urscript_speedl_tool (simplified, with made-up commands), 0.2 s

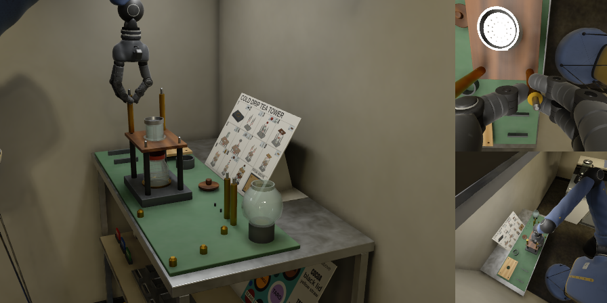R -298 333 1587, -4 100 -1, -92 -5 -40, 2, tips 0 -14 176, 15 6 177, -15 14 178. Base. Camera 643, 0 31 95, 100 -1 0

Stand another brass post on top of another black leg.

speedl(in_tool([0.000, 0.000, 0.010, 0.00, 0.00, 0.00]), a=5)
rq_move(255)
set_thumb([0.000, 0.000, 0.000])
set_index([0.000, 0.000, 0.000])
set_middle([0.000, 0.000, 0.000])
set_base([0.000, 0.000, 0.00])
